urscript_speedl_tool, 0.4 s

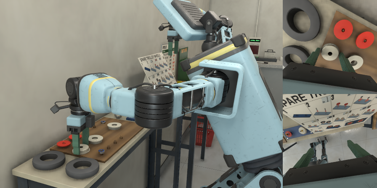R 182 136 1534, 0 100 0, 38 0 93, 110. L -196 403 857, -1 100 0, 21 0 98, 62. Base. Camera 421, 1 24 97, 100 -2 0

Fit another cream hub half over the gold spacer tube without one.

speedl(in_tool([0.000, 0.000, 0.000, 0.00, 0.00, 0.00]), a=5) # right
rq_move(0) # right
speedl(in_tool([0.000, 0.000, 0.001, 0.00, 0.00, 0.00]), a=5) # left
rq_move(203) # left
set_base([0.000, 0.000, 0.000])
